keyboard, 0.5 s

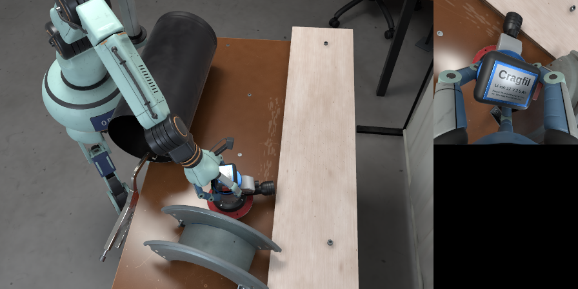R -54 982 574, 46 89 -5, -9 -1 -100, 59, tips 0 -46 147, 32 21 148, -24 16 147. Camera 1065, -6 81 59, 100 8 0

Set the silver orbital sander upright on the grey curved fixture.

> a1 r18 l1 x15
